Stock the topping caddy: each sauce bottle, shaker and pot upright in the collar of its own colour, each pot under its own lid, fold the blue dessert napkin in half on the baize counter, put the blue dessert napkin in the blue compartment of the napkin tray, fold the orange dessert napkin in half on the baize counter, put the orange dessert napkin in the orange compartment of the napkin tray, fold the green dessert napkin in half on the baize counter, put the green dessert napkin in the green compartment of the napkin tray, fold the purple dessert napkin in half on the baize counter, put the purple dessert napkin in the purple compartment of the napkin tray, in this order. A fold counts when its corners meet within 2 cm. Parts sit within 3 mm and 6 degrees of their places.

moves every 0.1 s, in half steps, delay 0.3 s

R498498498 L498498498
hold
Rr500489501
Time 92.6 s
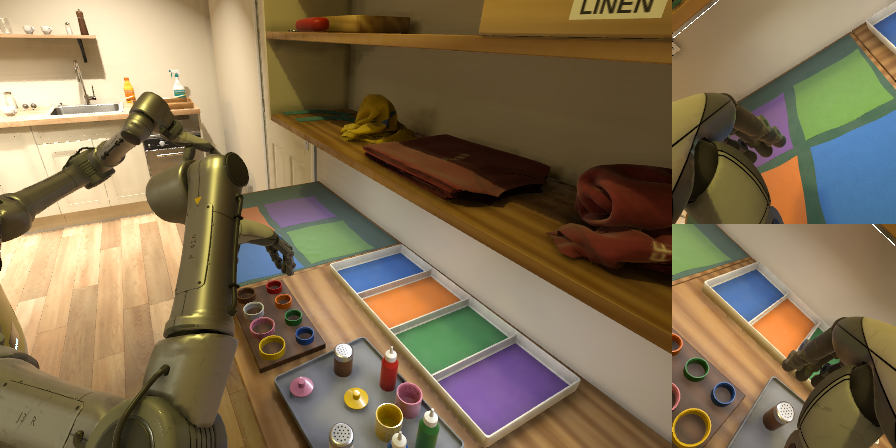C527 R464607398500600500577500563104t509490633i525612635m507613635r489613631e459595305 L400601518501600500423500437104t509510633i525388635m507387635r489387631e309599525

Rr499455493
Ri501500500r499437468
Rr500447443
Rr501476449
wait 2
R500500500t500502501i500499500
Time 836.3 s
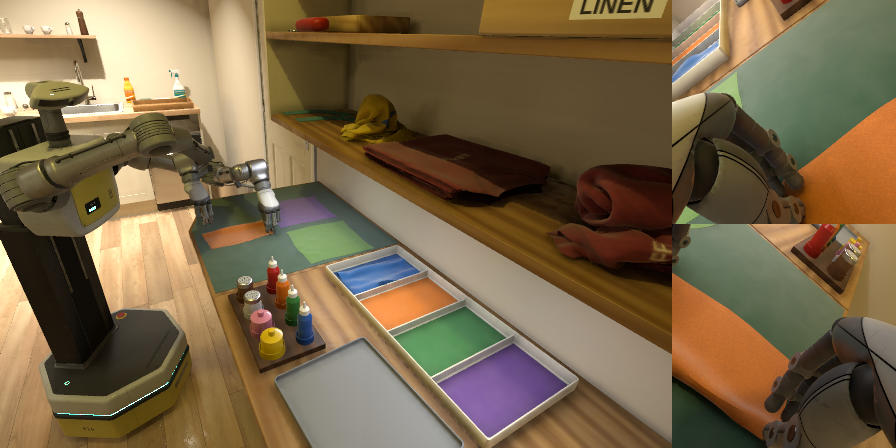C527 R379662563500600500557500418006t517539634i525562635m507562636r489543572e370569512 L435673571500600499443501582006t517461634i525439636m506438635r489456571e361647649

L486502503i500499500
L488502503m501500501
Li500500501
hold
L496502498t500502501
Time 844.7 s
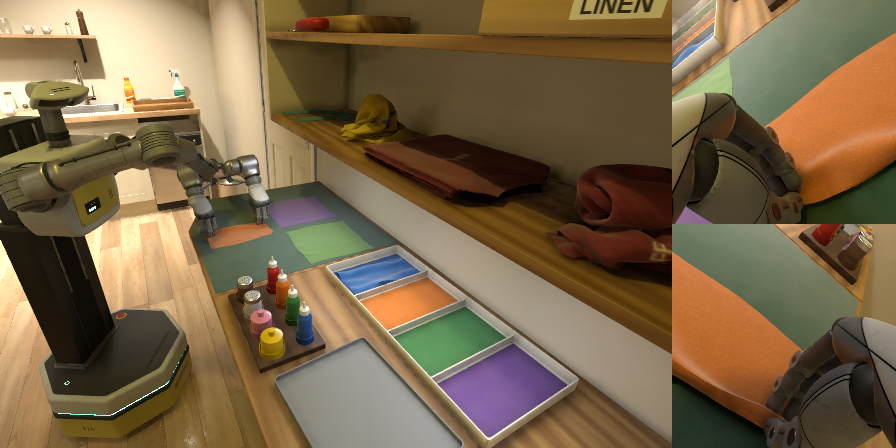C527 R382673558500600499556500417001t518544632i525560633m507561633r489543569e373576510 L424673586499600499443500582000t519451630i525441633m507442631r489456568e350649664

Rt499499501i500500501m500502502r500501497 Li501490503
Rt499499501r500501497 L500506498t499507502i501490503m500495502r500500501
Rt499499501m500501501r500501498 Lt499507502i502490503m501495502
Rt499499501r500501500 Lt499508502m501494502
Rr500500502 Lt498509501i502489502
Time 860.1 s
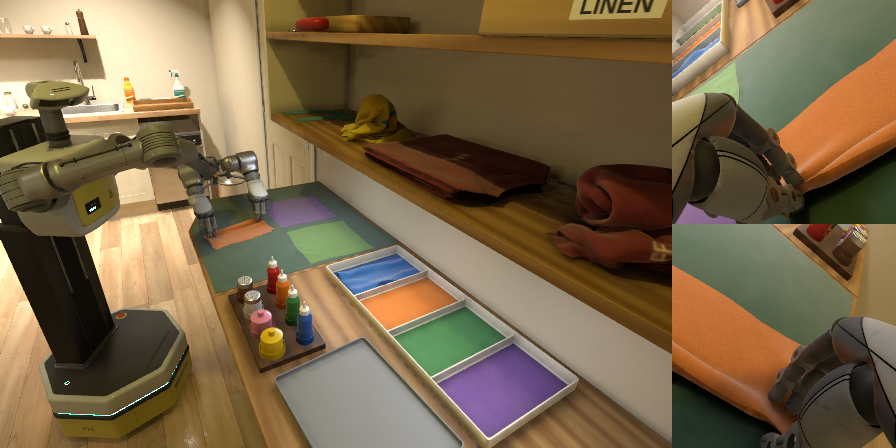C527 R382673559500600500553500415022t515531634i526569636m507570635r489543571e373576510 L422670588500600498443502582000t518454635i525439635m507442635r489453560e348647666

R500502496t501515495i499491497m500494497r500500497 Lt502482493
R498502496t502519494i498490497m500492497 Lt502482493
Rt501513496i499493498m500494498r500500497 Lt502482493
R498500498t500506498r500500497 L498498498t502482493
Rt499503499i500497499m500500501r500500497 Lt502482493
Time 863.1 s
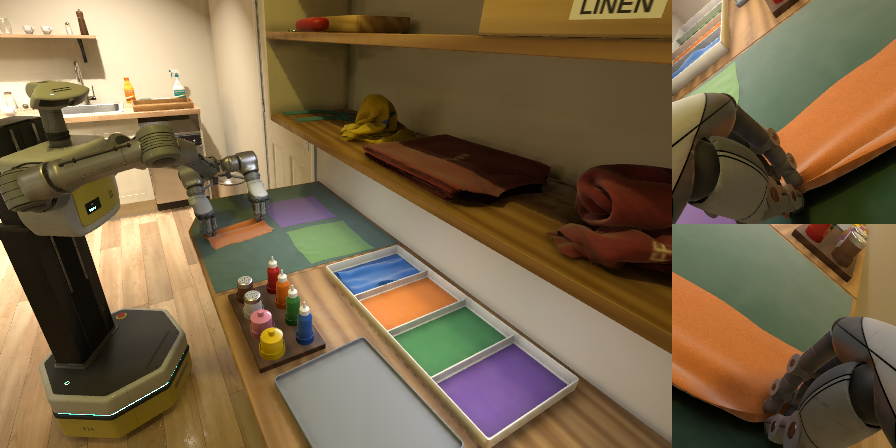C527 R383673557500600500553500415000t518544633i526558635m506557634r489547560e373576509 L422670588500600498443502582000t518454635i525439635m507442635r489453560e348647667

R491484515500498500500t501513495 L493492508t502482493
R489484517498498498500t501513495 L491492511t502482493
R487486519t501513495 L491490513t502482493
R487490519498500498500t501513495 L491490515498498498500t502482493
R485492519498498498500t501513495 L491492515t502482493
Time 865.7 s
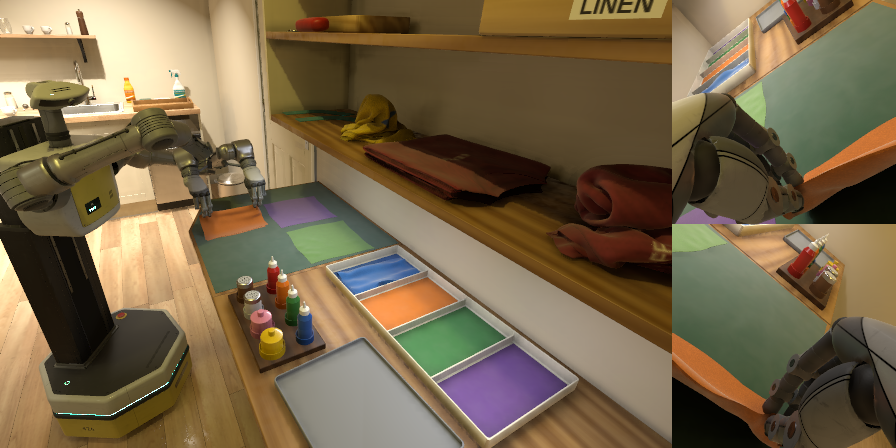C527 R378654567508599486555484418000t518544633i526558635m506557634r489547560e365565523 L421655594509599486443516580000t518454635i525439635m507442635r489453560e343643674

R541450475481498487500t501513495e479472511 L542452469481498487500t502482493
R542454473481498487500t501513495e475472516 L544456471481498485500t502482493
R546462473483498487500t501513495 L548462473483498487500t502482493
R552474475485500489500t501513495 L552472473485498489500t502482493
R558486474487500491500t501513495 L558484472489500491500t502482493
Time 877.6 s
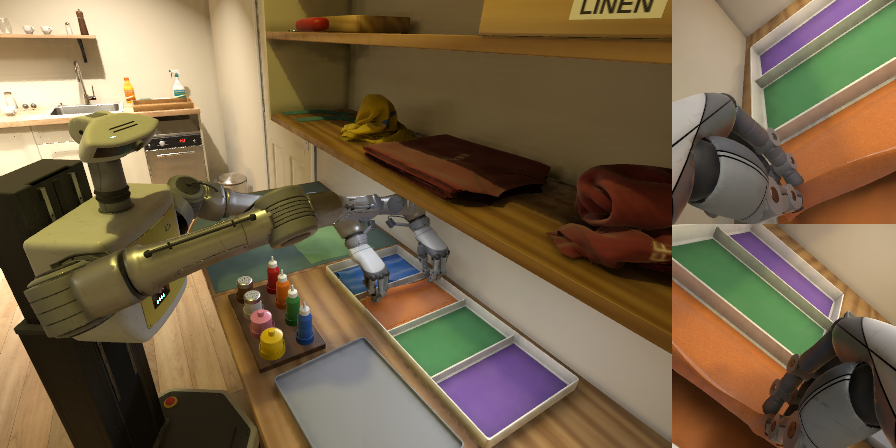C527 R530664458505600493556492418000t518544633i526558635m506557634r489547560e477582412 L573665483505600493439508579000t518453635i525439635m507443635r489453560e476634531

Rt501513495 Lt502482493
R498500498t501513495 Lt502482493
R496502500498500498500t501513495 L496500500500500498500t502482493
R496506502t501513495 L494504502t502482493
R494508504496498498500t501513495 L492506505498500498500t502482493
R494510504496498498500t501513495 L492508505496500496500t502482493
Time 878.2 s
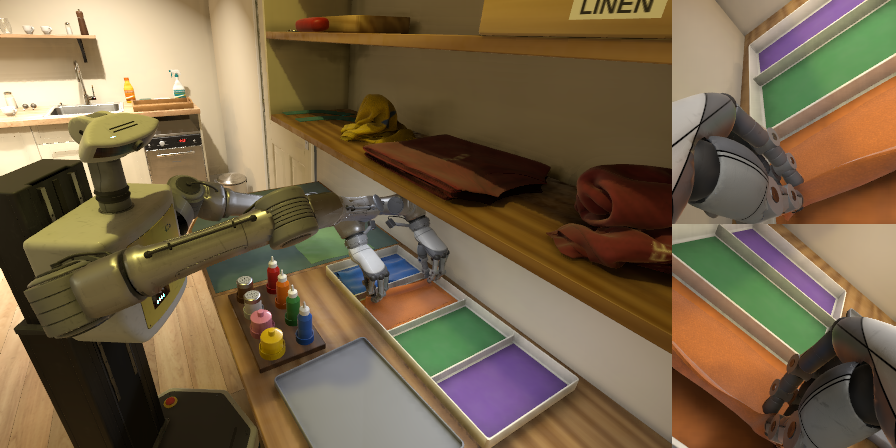C527 R530665458504600494556493418000t518544633i526558635m506557634r489547560e477582412 L573665483504600493439508579000t518453635i525439635m507443635r489453560e475634531

R492510505496500496500t501513495 L492510505496500496500t502482493
R492510505496500496500t501513495 L492510506496500496500t502482493
R492508505496500496500t501513495 L492506505496500496500t502482493
R494506502496500498500t501513495e499522510 L492506505t502482493
R496504500498500498500t501513495e502524504 L494504504498500498500t502482493
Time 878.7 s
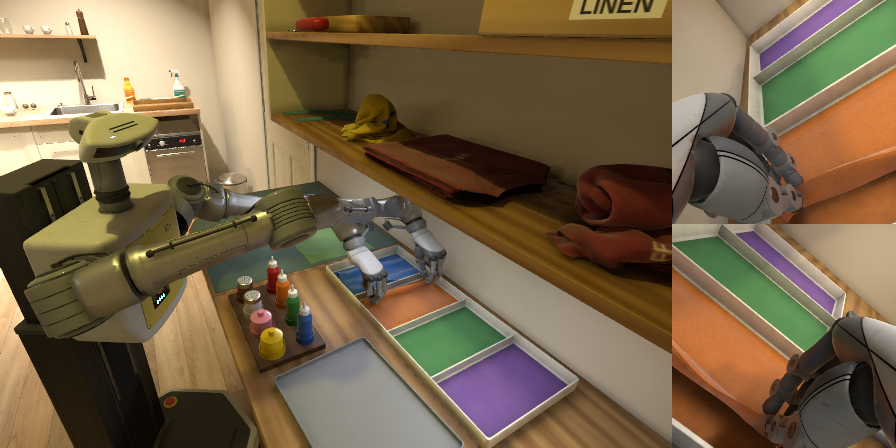C527 R529668460507599490556488418000t518544633i526558635m506557634r489547560e475585416 L572668485507599491440511579000t518453635i525439635m507443635r489453560e473638534

Rt501513495e504520502 Lt502482493
Rt501513495 L498500498t502482493
Rt501513495 Lt502482493
Rt501513495 Lt502482493
Rt501513495 Lt502482493
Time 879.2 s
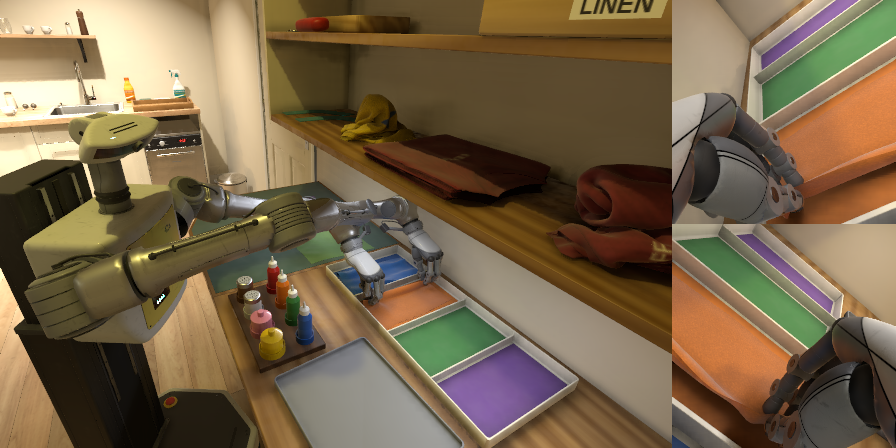C527 R529669460508599488556486419000t518545633i526558635m506557634r489547560e476587416 L571669486509599489440514579000t518453635i525439635m507443635r489453560e471639535

Rt501511496i498493498m500497499 Lt502484493i499505498m500507496r500501501
Rt500504498i499499499m500502500r500498504 Lt500494497i499501499m500501498r500502504
Rt499494501i499505500m500508501r500499506 Lt499507499i500496500m500494499r500503508
Rt498490501i500508500m500510501r500497508 Lt498512500i500494501m500491501r500500507
Rt498489502i500508501r500498507 Lt498514500m500491501r500501506
Rt499494501r500499505 Lt499508501m500495501r500501504
Lm500499500
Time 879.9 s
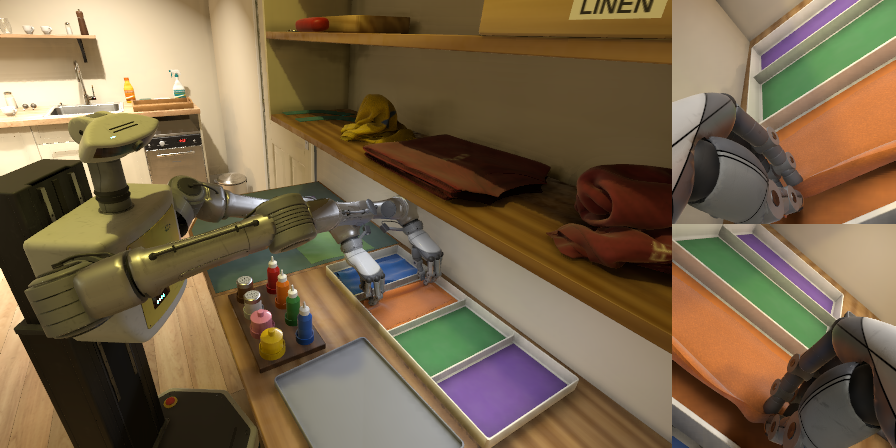C527 R529669460508599488556486419002t517543633i525561635m506561634r489545565e476587416 L571669486508599489440514579001t518455634i525437634m507440634r489456566e471639535

hold
Lt500499500
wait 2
R496496498 L496494500
R496492500 L496490500
R496486500 L496486500
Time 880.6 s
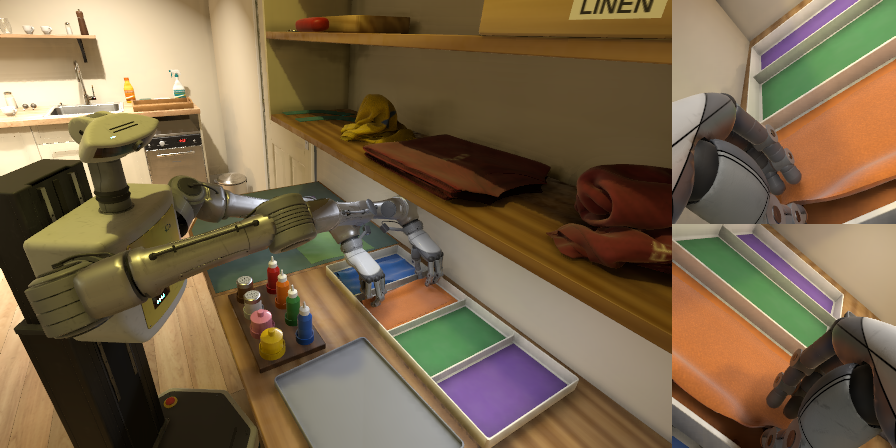C527 R529669460508599488556486419017t516534634i525567636m506567635r489544571e476587416 L571669486508599489440514579016t516466635i525433635m507433635r489457571e471639535

R498480500 L496482500
R498476500 L496478500
R496476500 L496476500
R496478498 L498476498
R498482498 L498480498
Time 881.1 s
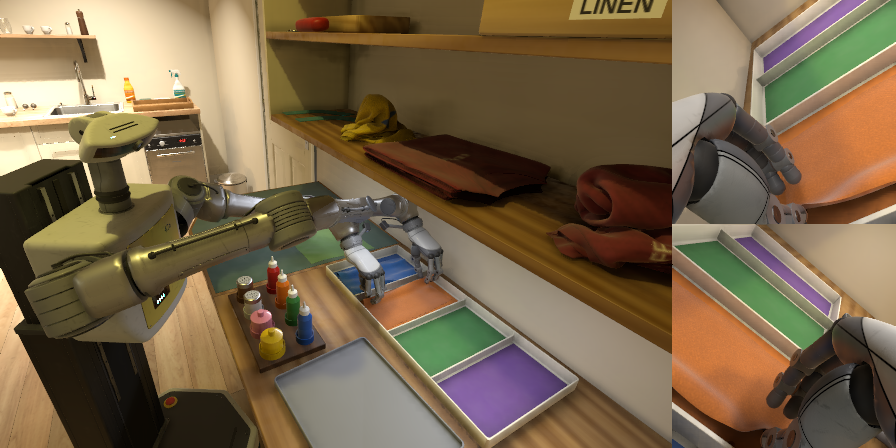C527 R528666461508599488556486419017t516534634i525567636m506567635r489544571e475585416 L571666486509599489440514579016t516466634i525433635m507433635r489457571e471638536

R498490498
hold
L498498498
hold
R496496496 L498496498
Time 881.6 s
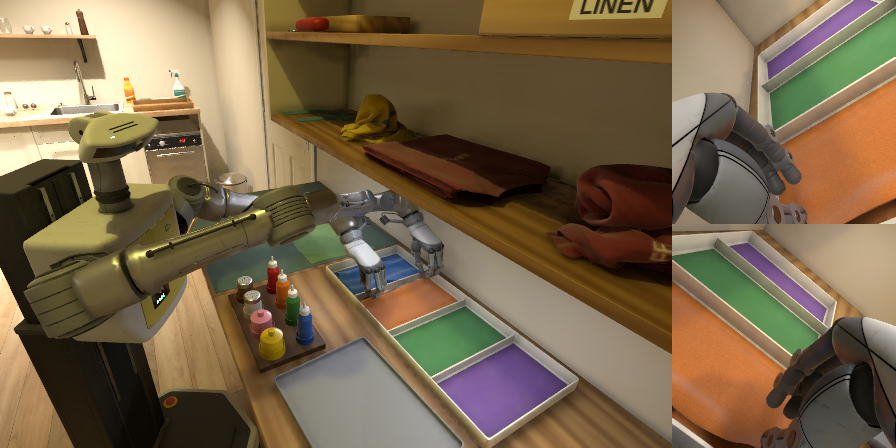C527 R528663461508599488556486419017t516534634i525567636m506567635r489544571e475583416 L571663486508599489440514579016t516466634i525433635m507433635r489457571e472636536

R494492496 L498494498502500502500
R492488495504500502500 L500490496504498504500
R489484491506500506500 L502486496506498506500
R487480485508500507500 L502484494508500505500
R485478485508500507500 L502482496508500505500
R485480487508502505500 L502484498508500505500
R490486493 L500488498
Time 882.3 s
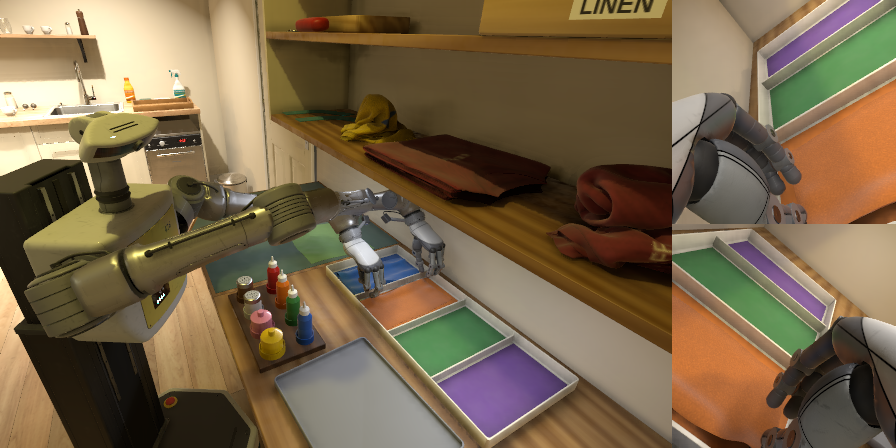C527 R527660460506599491557489418017t516534634i525567636m506567635r489544571e476580412 L572661486505600492439510578016t516466634i525433635m507433635r489457571e474633534

R494492496502500502500 L498494498502500502500
hold
hold
hold
R497498490502500502500t500497500i500503500m500503501 L501498490502500500500t500503500i500497500m500497500
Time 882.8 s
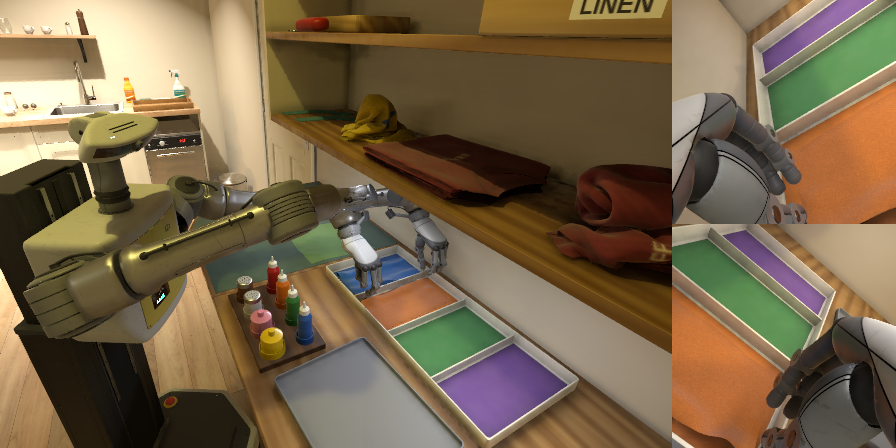C527 R524657459502600496557495418017t516534634i525567636m506567635r489544571e477577407 L572659486502600496439504579016t516466634i525433635m507433635r489457571e476630532

R497498484t499494500i500506500m500506501 L505498484t499506500i500494500m500494500
R496498476t499491500i500509500m500509501 L509496477502498502500t499509500i500491500m500491500
R496498472502500500500t499491500i500509500m500509500 L508498473t498511500i500489500m500489500
R498498468504500502500 L510498469502498502500t498511499i500489500m500489500
R498498466 L510500469504498502500t498511499i500489500m500489500
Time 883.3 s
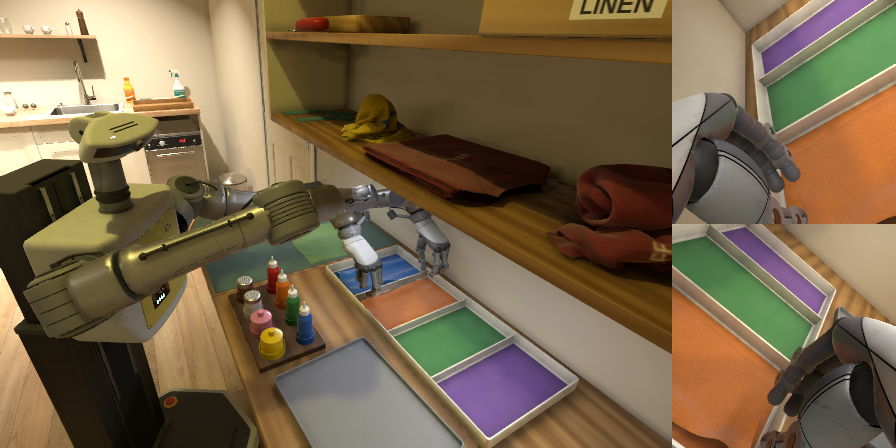C527 R524657456501600497557496418028t515529635i525573636m506573636r489544571e478576404 L573659484501600497438503579027t515471635i525428635m507427635r489457571e478629529

R498496466502500502500 L510498469t499509500i500491500m500491500
R496496472502500502500 L510498473502498500500
R497498480 L507496480502498500500
R499498486 L503496486502498500500
R497498492 L499496492
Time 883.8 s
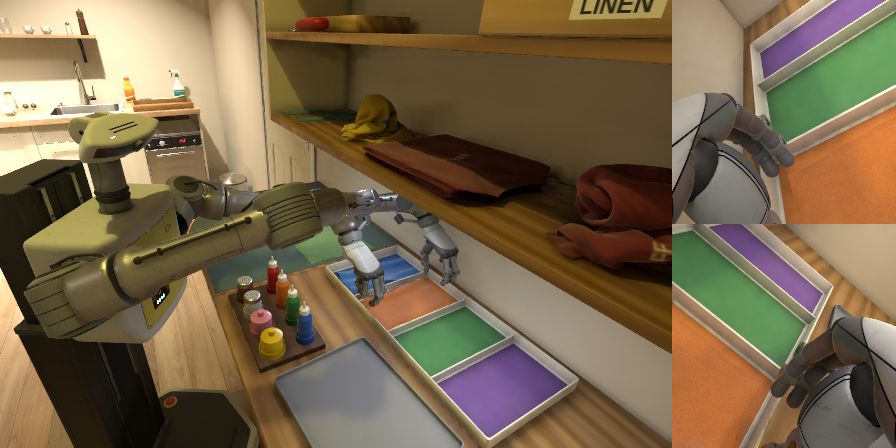C527 R524657448500600499557499418039t514523634i525579636m506579636r489544571e480573396 L577659477499600499437500578058t513486634i525412635m507412635r489457571e481627522

hold
hold
hold
R508498494500496498500t501505500i500496500m500496500
R519498487498490496500t501507500i500494500m500494500
R533498482496482494500i500494500
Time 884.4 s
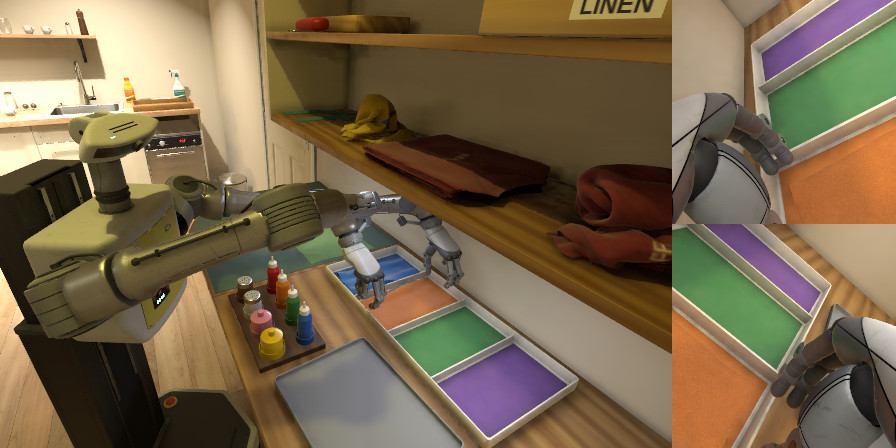C527 R524657447500600499557500418039t514523634i525579636m506579636r489544571e480573394 L578659475499600500436500577059t512487634i525411635m507411635r489457571e482626520

R541496477495478492500t501505500i500494500m500494500
R549494475494476492500t500502499i500498499m500498499
R552496473493474490500t501507498i500496499m500496498r500500499
R552498473493472490500t500502500i500498500m500498500r500500501
R552496473493470488500t500503500i500498500m500498500r500500499
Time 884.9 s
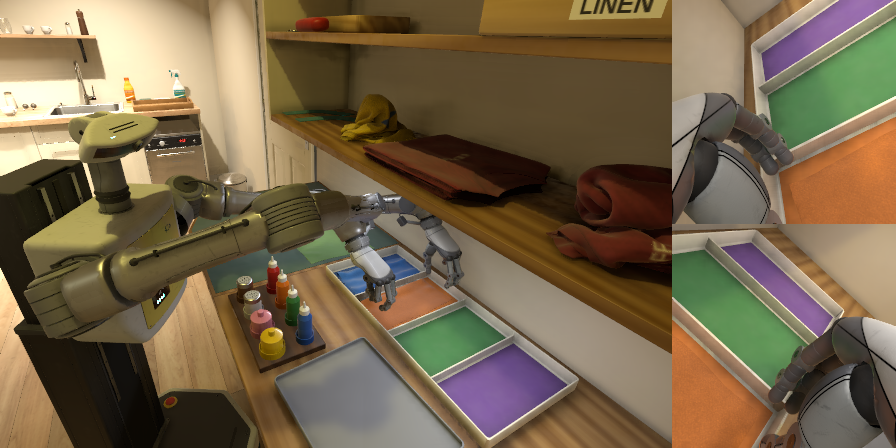C527 R534657442505600496569494428023t515531634i525570635m506571635r489544571e480572391 L578659475499600500436500577059t512487634i525411635m507411635r489457571e482626520

R552496475491470489500t500508498i499496499m500496499r500500497
R552498475491472489500t500499500i501500500m501500500r500499500
R551500477493472488500i500501501m500501501r500500501
R549500481495472488500m500502501r500500502
R545502483497472488500
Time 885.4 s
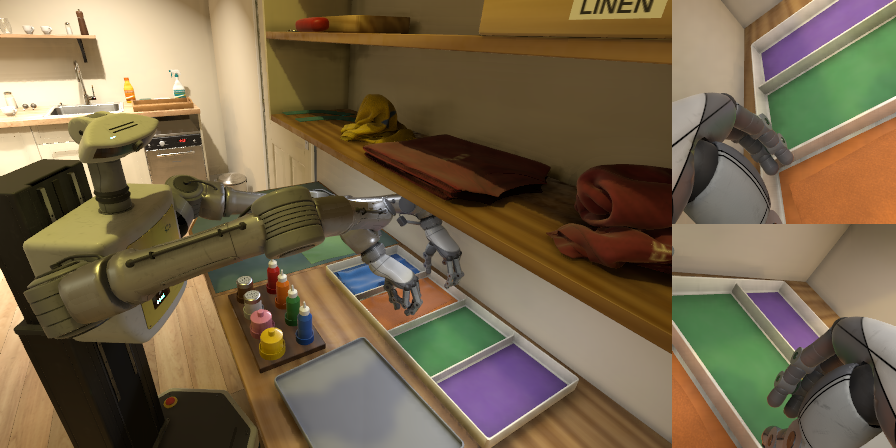C527 R549656436515598491584482449012t517538633i525567635m507567634r489543569e481572385 L578659475499600500436500577059t512487634i525411635m507411635r489457571e482627520

R541502487499472486500
R539502489499472486500
R539502489499472486500
R541502487499472484500
R539502489501472484500
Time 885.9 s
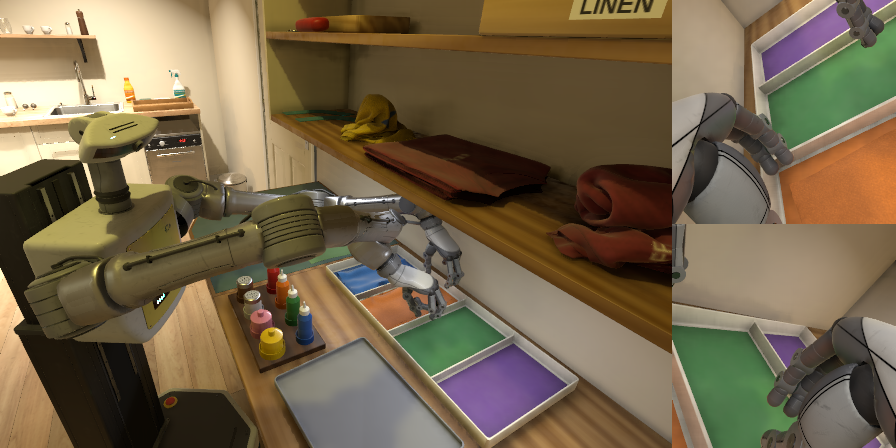C527 R562657433527596493592472472019t516533634i525569636m507569635r489543571e482573379 L578659475499600500436500577059t512487634i525411635m507411635r489457571e482627520

R539500489501472486500
R539500489499472486500
R539502487499472486500
R541506487499472486500
R540506491501472486500
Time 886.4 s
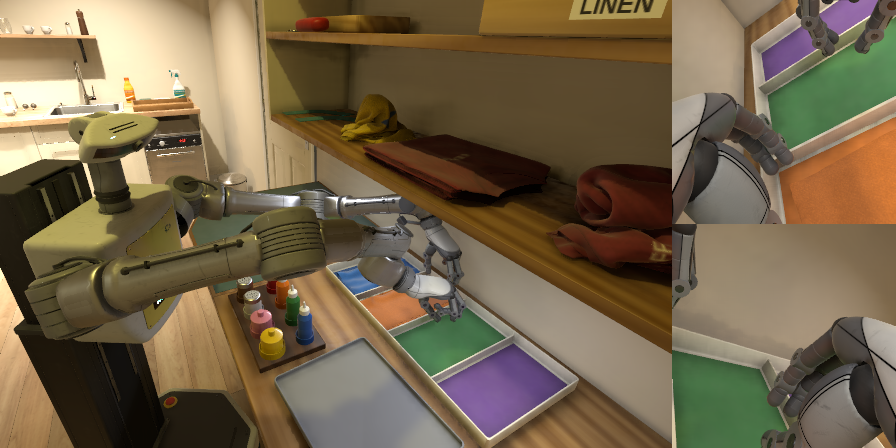C527 R573657431539592500592461496019t516533634i525569636m507569635r489543571e483575373 L578659475499600500436500577059t512487634i525411635m507411635r489457571e482627520

R536502498503470486500
R530504502505470488500
R530504504505472488500
R532506504505472488500
R532504506507470488500
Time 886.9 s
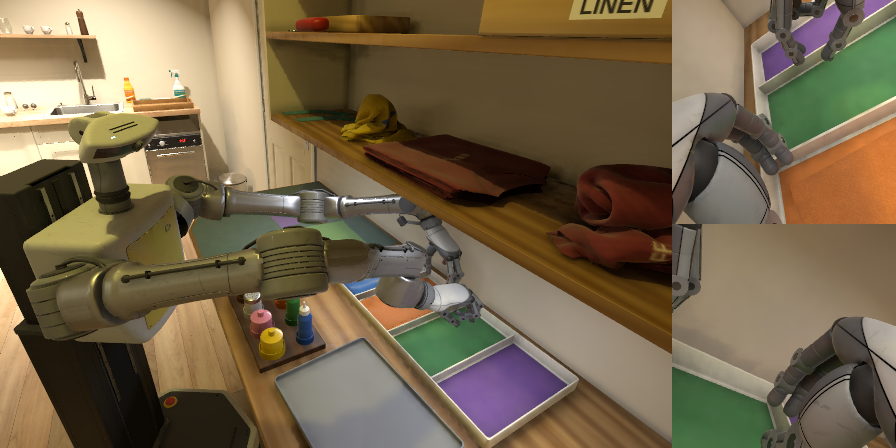C527 R584659430548587511585451519019t516533634i525569636m507569635r489543571e484581368 L578659475499600500436500577059t512487634i525411635m507411635r489457571e482627520

R532504506507470488500e511574481
R532504506507472488500e509580487
R528504504507476490500e508576499
R522504503505480490500
R516502503505484492500
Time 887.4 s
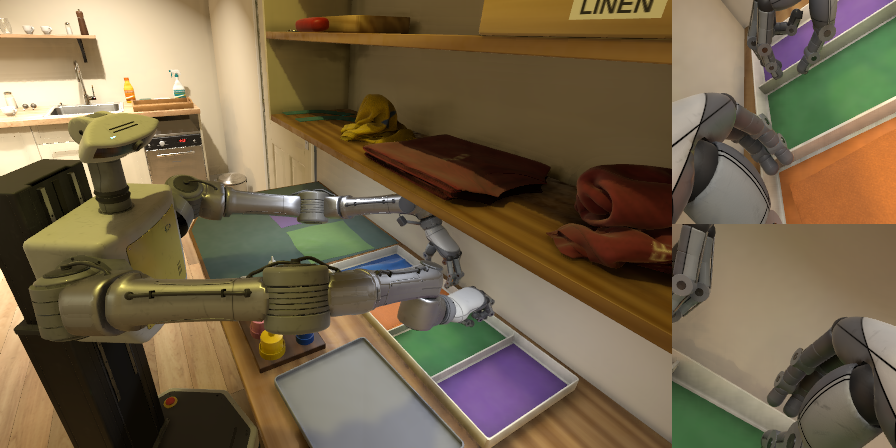C527 R594660433551581528572442537019t516533634i525569636m507569635r489543571e486595363 L578659475499600500436500577059t512487634i525411635m507411635r489457571e482626520

R510500501504488494500
R504498502
hold
hold
hold
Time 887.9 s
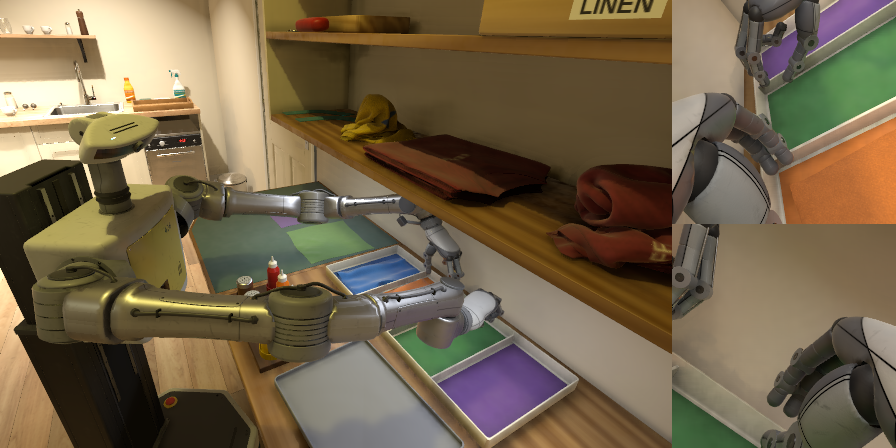C527 R598661434552578536563437545019t516533634i525569636m507569635r489543571e487604364 L578659475499600500436500577059t512487634i525411635m507411635r489457571e482627520

R496498498
hold
R494498498
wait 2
R496496500
hold
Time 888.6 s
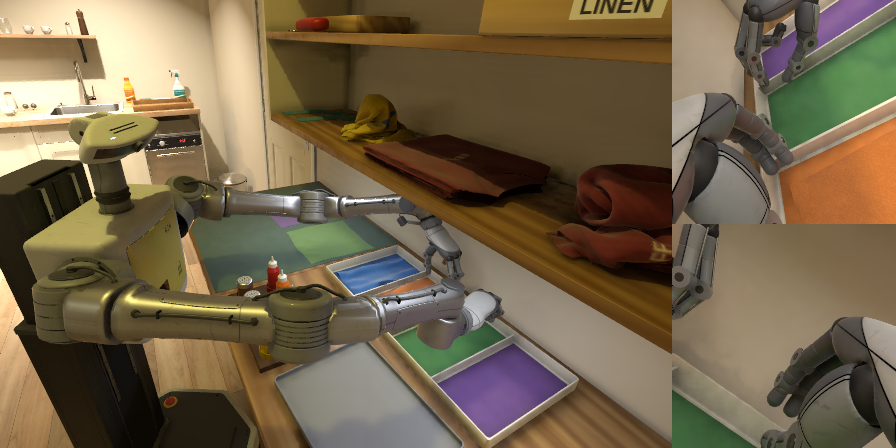C527 R598661434552577536563437544019t516533634i525569636m507569635r489543571e487604364 L578659475499600500436500577059t512487634i525411635m507411635r489457571e482627520

hold
Lt501491501i501489499m500495501r500500501
Lt507460498i502467493m500478502r500501517
Lt512433485i503448481m499452495r496473551
Lt516422467i502449473m498437480r493417551
Lt513443466i501468477m498449474r492395519
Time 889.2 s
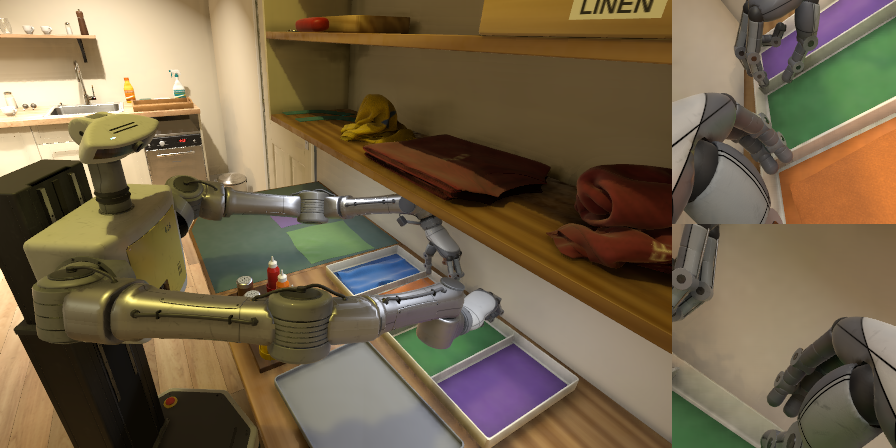C527 R598661434552577536563437544019t516533634i525569636m507569635r489543571e487604364 L578659475499600500436500577058t514475635i526398634m507404637r490458575e482627520

Lt507471478r496414481
Lt501496496i500497497m499496496r499470485
Lt499502501i497507508m499510509r500494495
Lt497516503i491540528m499553524r501522513
Lt495533494i489574531m500598501r504575513
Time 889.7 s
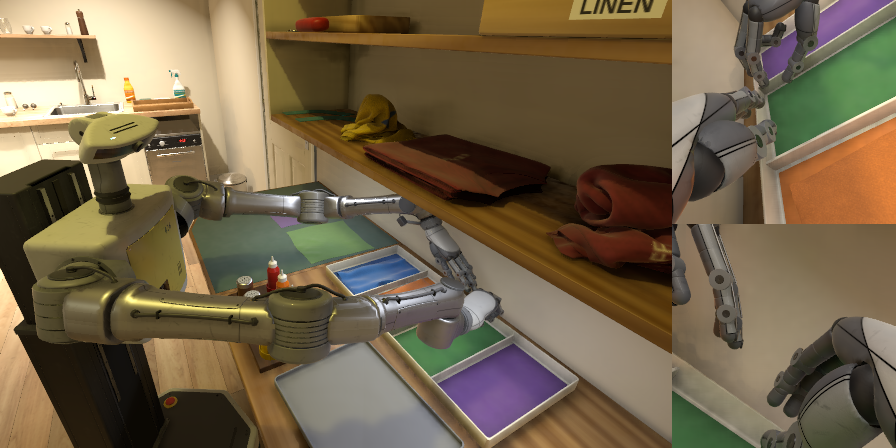C527 R598661434552577536563437544019t516533634i525569636m507569635r489543571e487604364 L578659475499600500436500577038t530397603i528347606m505337613r481348610e482627520

Lt494548484i494583519m502596464r507601476
Li500560502m503558445r507578450
R496498498 Lt498522487i501530497r504531450
Lt499507496i500510498
Lt499505498i500505499m500501496r500500492
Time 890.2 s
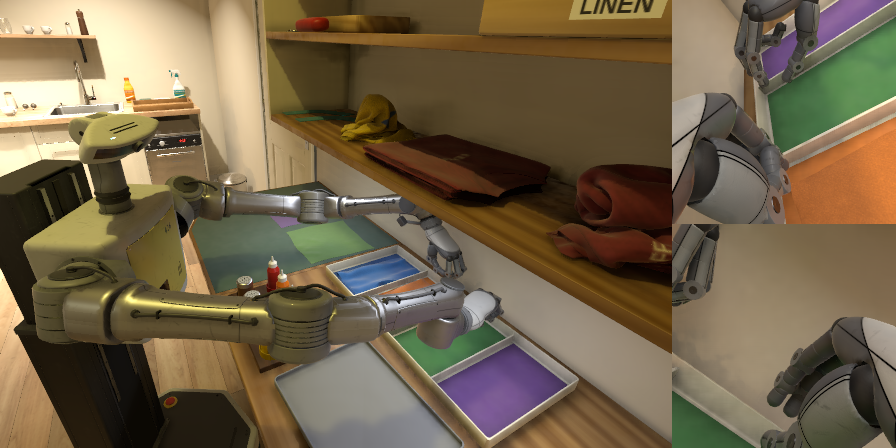C527 R598661434552577536563437544019t516533634i525569636m507569635r489543571e487604364 L578659475499600500436500577000t524443592i518434638m506450595r488453596e482627520

L498498498i500506498r500500497
L502500496498500494500e500498498
L506502494493502488500
L510504493491502485500
L515508491487502479500
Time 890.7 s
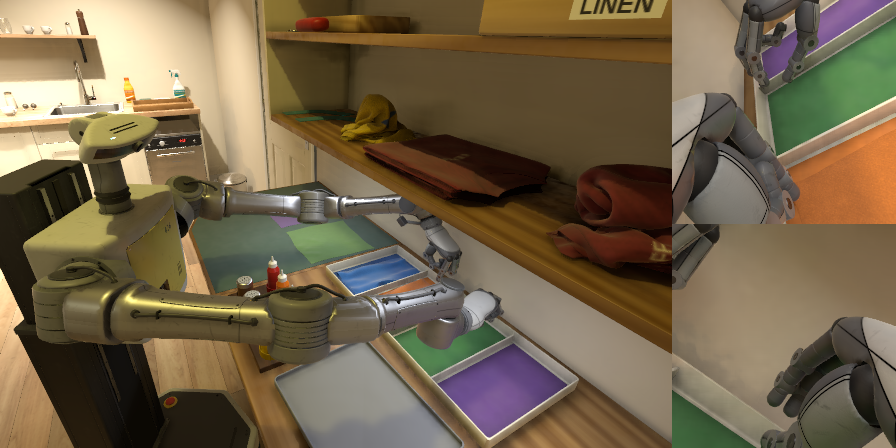C527 R598661434552577536563437544019t516533634i525569636m507569635r489543571e487604364 L578659475501600499436501577000t522452587i519448634m506453580r489456572e482627521

L517508487484502475500
L519510485484504473500
L519510487484504473500
L521514487484504475500
L521516487489502481500
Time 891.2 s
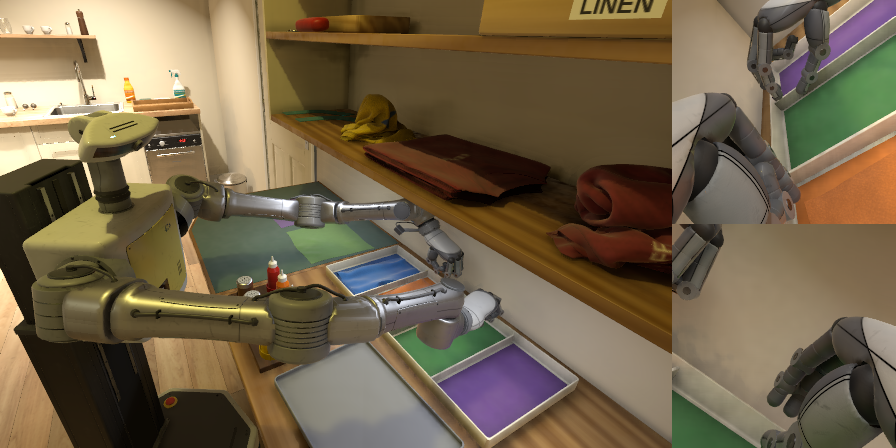C527 R598661434552577536563437544019t516533634i525569636m507569635r489543571e487604364 L584661472519597488440521577000t522453587i519448634m506453580r489456572e479634523

L519520487493500488500
L515520489498500494500
L507520492
L502516496
L498512500
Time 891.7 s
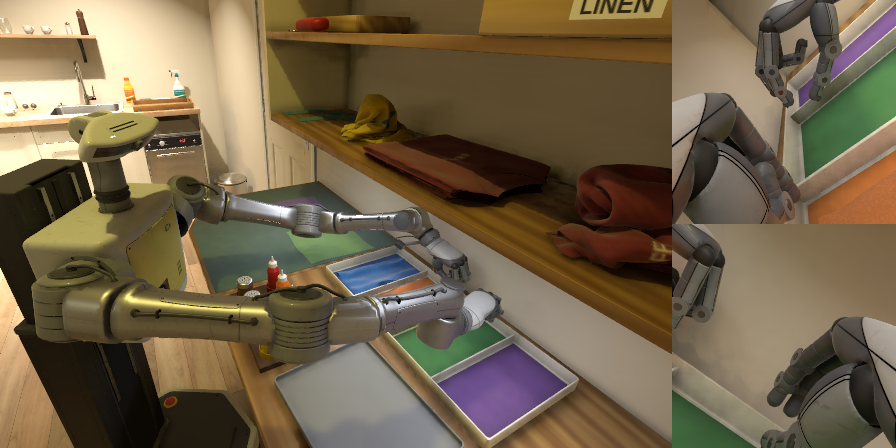C527 R598661434552577536563437544019t516533634i525569636m507569635r489543571e487604364 L590666468532592479446536576000t522453587i519448634m506453580r489456572e478640520

hold
hold
hold
hold
hold
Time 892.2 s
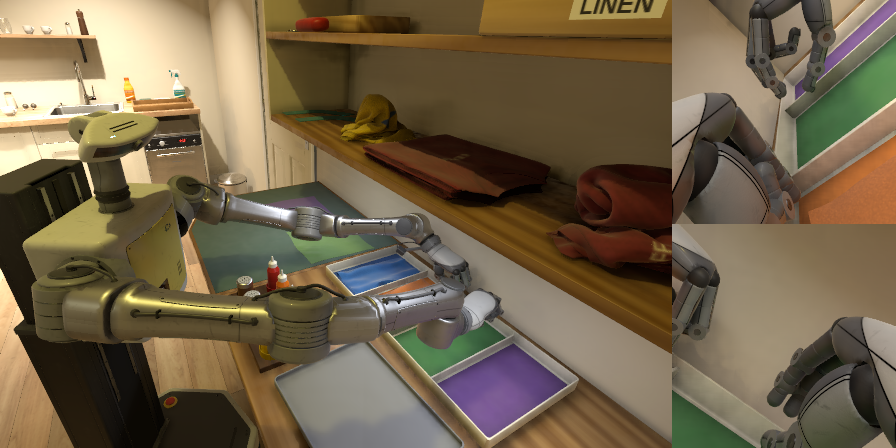C527 R598661434552577536563437544019t516533634i525569636m507569635r489543571e487604364 L591669468532592479446536576000t522453587i519448634m506453580r489456572e478641519

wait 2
L498500500
L500504500
L502506500
L500508500
L498508500
L496504498
L496502498
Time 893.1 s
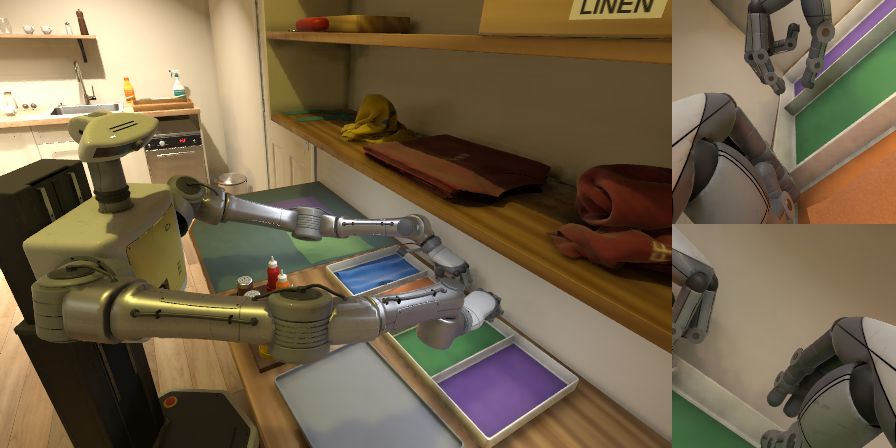C527 R598661434552577536563437544019t516533634i525569636m507569635r489543571e487604364 L591671468532592479446536576000t522453587i519448634m506453580r489456572e478641518

hold
hold
L494496500
L492496503
L490496503
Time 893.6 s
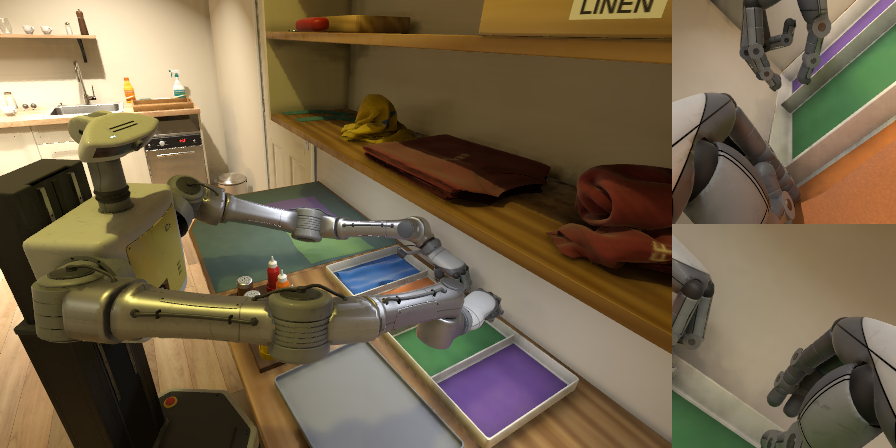C527 R598661434552577536563437544019t516533634i525569636m507569635r489543571e487604364 L591672468532592479446536576000t522453587i519448634m506453580r489456572e478641518

L490496501
L492494501
L492490501
L490488503
L488488503
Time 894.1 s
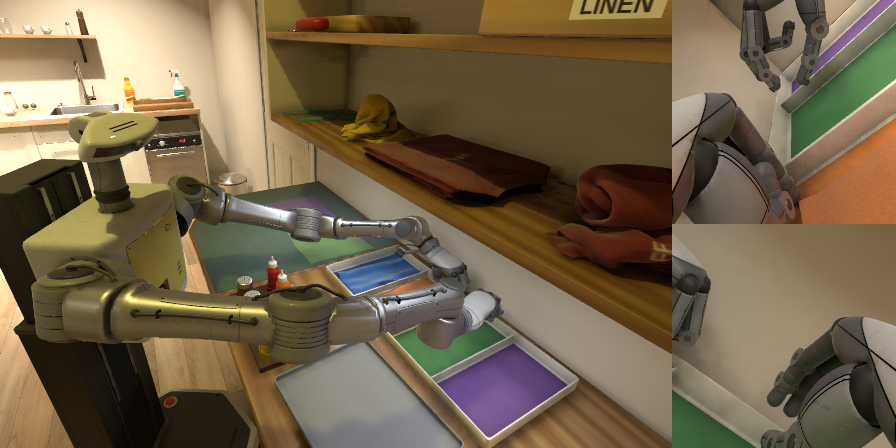C527 R598661434552577536563437544019t516533634i525569636m507569635r489543571e487604364 L590672469532592479446536576000t522453587i519448634m506453580r489456572e477642520

L490490503
L494492502
L496496500
hold
hold
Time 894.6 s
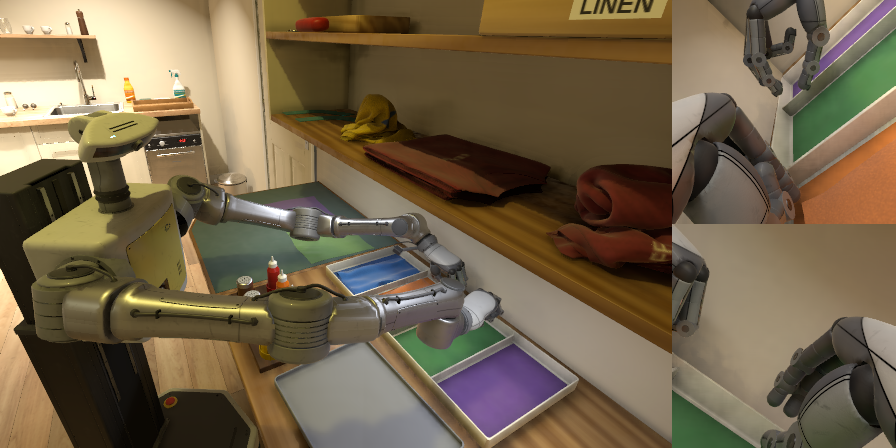C527 R598661434552577536563437544019t516533634i525569636m507569635r489543571e487604364 L588670470533592479446536576000t522453587i519448634m506453580r489456572e476643522

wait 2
L502498496500500502500
L506498494
L507498492
L506502494
L504506496500498500500
L502508498
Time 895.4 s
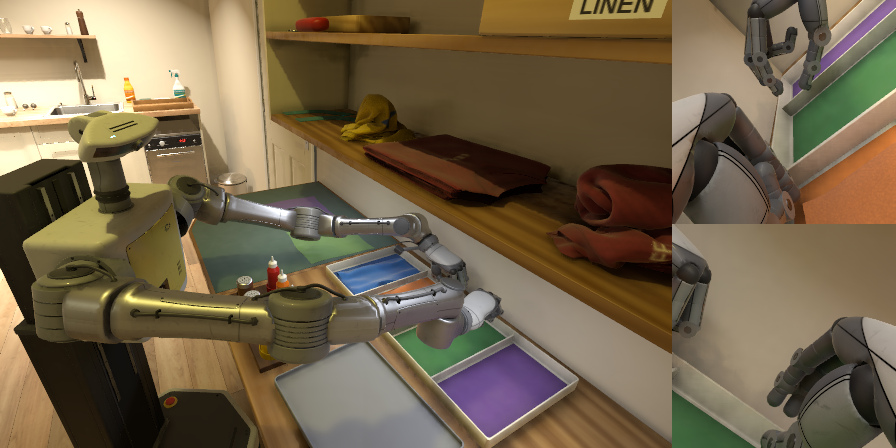C527 R598661434552577536563437544019t516533634i525569636m507569635r489543571e487604364 L589670469531593479446535576000t522453587i519448634m506453580r489456572e477641520

L500506498
L498504498
L496502498
L496502500
hold
